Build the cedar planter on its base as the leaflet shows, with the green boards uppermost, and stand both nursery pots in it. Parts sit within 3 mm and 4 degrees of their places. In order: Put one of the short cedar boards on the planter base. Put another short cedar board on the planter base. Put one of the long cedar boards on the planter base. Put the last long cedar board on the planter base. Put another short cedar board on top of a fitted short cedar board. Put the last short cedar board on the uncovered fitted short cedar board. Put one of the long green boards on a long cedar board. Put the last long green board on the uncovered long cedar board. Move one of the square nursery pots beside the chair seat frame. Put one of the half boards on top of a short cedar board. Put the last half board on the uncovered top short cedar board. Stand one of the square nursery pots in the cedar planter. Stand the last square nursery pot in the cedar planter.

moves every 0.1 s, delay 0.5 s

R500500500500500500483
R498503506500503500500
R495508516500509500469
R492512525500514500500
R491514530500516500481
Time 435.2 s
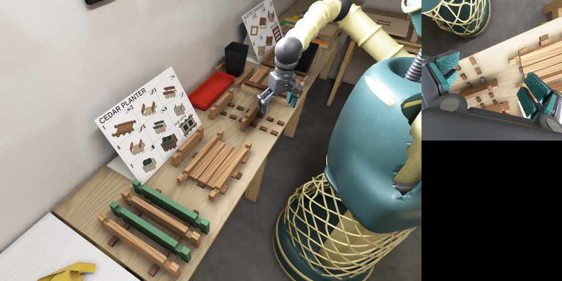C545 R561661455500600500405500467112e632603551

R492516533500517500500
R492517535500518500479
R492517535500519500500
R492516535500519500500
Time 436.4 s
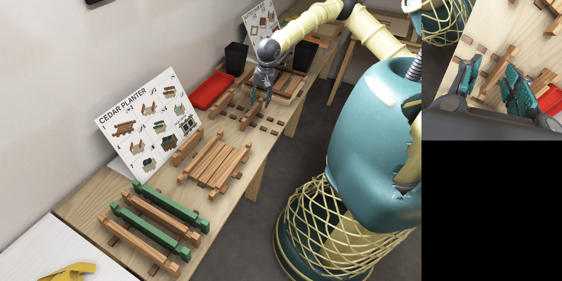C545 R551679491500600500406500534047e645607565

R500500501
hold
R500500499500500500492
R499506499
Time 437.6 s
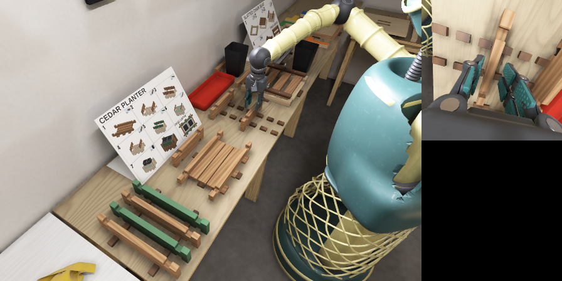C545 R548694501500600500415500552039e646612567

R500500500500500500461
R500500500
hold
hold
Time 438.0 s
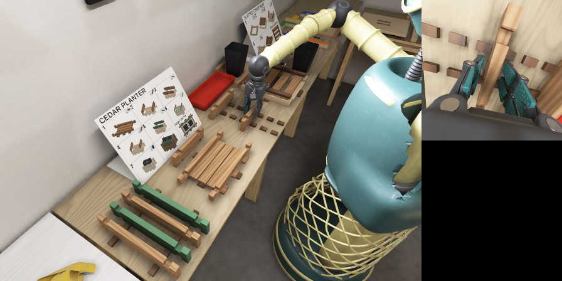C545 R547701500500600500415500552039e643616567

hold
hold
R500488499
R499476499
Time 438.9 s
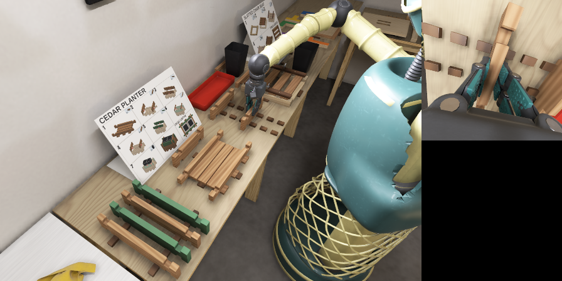C545 R547696500500600500415500552018e644614567

R499475499
R500487499
R500495500
hold
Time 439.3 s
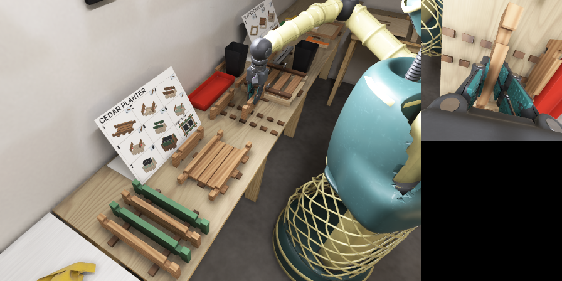C545 R547678500499600500415500552018e647606565

hold
B500500501
B500500507
B500500519
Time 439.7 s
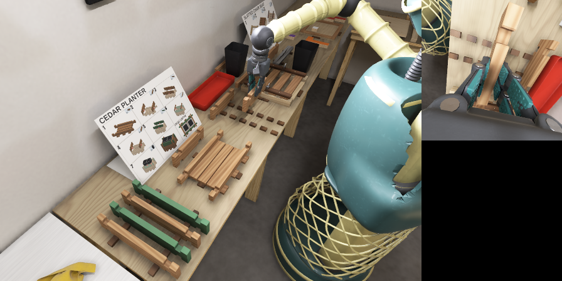C545 R547671499500600500415500552018e648603564

R499500499 B500500532
R499500498 B501500544
B501500555
B500500563
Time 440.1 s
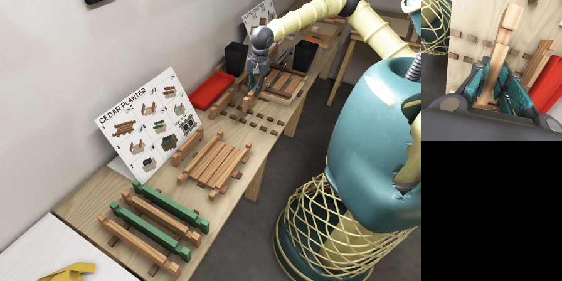C545 R546671499500600500414500551018e647603564

R500500499 B500500570
B501500573
R499500499 B501500574
B501500572
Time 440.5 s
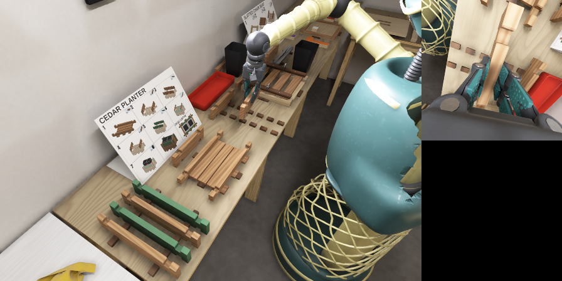C545 R540671485500600500409500542018e636603562

B501500568
R501499500 B501500561
B500500551
B500500540
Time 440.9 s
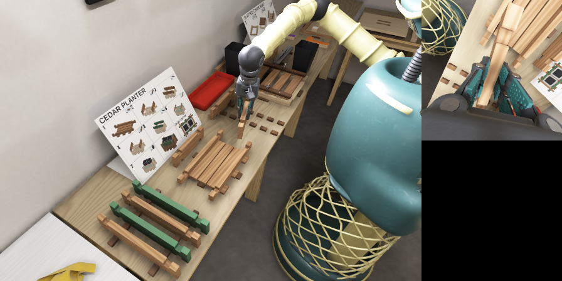C545 R531672457500600500402500522018e609603552

R500499501 B500500528
B500500514
R500500502
hold
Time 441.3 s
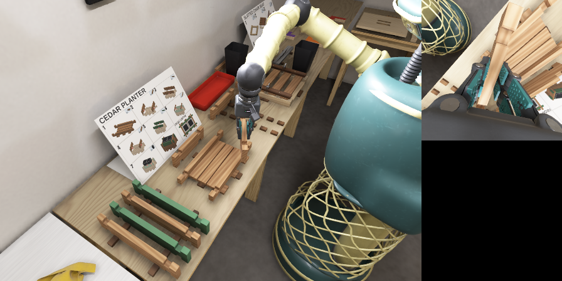C545 R529672427500600500400500500018e582603534

hold
hold
R498503510500492500500
R496507521500483500500
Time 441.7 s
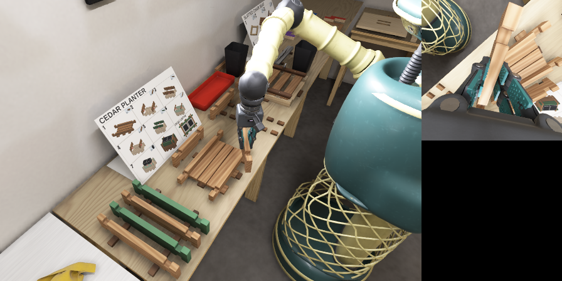C545 R530672420500600500400500495018e577603530

R494508529500477500500
R493507532500473500500
R494507533500472500500
R495508533501472500500
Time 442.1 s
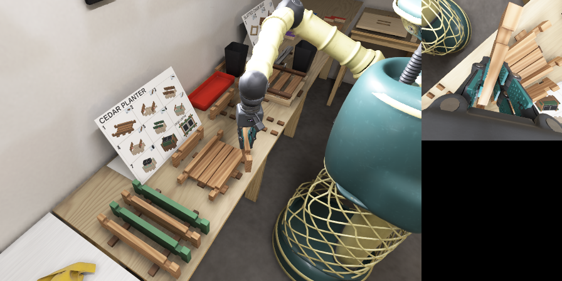C545 R529672421500600500400500490018e577604532

R494510533501472500500
R494510532501473500500
R494511528501477499500
R495512521500482500500
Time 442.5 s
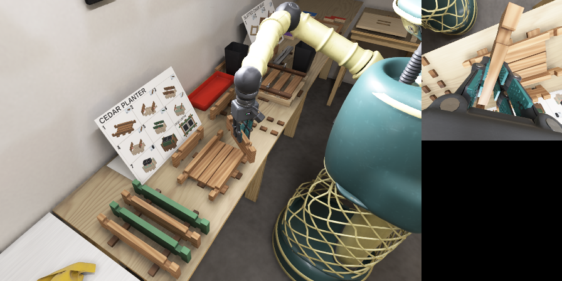C545 R526676435500600499412499453018e579612544

R497518513500488500500
R498522507501493500500
R499514503
R500505500
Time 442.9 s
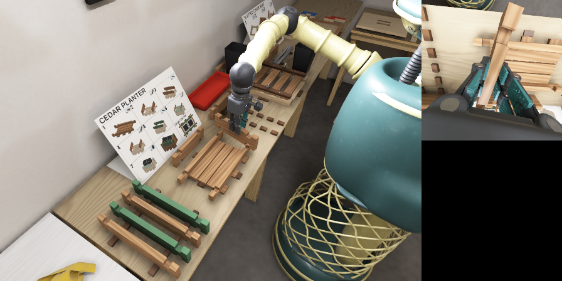C545 R524680449500600500437500422018e582620554

hold
hold
hold
R500502499
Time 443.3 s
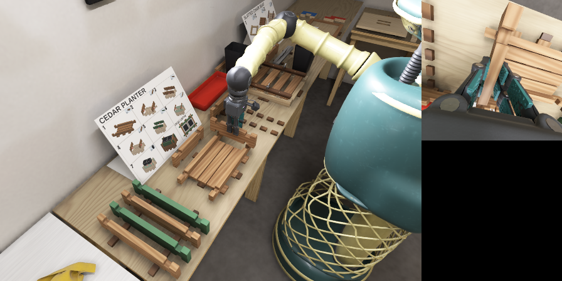C545 R523688453500600500447501415018e582625557

R501505499
R501506498500499500500
R500506499
R500505500
R500505500
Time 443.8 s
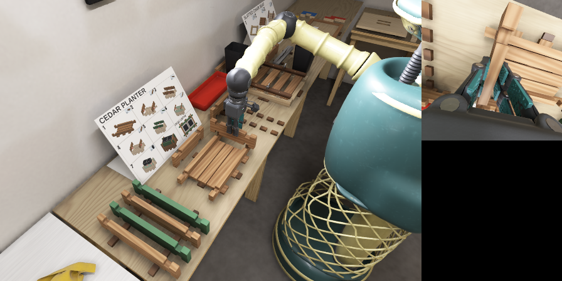C545 R523688453500600500447500415018e582625557

R500505500
R500505500
R500505500
R500506500
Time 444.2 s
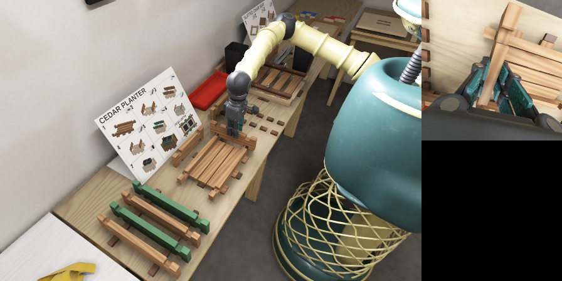C545 R523691453500600500448500415018e581626557

R500506500
R500505500
R500505500
R500505500
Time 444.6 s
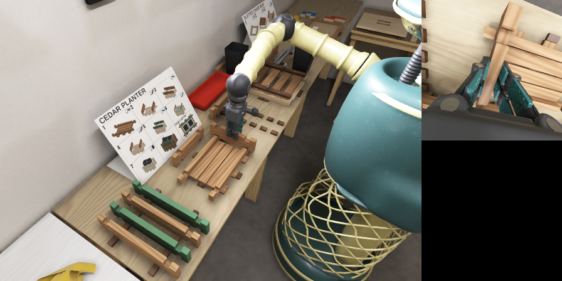C545 R523694453500600500448500415018e581627557

R500505500
R500505500
R500505500
R500504500
